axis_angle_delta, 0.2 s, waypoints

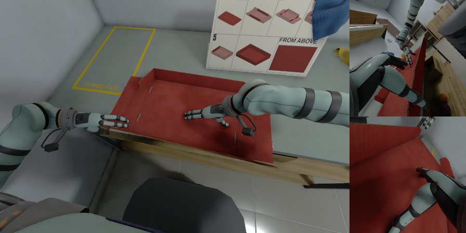R 421 -38 775, 1 -1 -100, 4 100 -1, 81, tips 13 -32 88, 22 122 80, 1 127 88. L 318 264 834, 15 -48 -87, -26 83 -50, 81, tips 13 10 103, 18 -90 104, 3 -89 106. Base. Head 12 48. Camera 193 17 1238, 45 14 -88, 20 -98 -5

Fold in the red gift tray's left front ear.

right position: 0.0 -0.1 -1.1; rotation: -0.43 0.90 0.07 0.7; gripper: 8.0; thumb: 0.0 0.1 0.1; index: 0.0 0.1 0.0; middle: 0.2 -1.2 1.1
left position: 2.3 -0.2 -0.4; rotation: 0.59 0.74 0.33 0.1; thumb: 0.0 0.0 0.0; index: 0.0 -0.1 -0.1; middle: 0.0 0.0 0.0
base: 0.0 0.0 0.0
head: -0.2 0.0
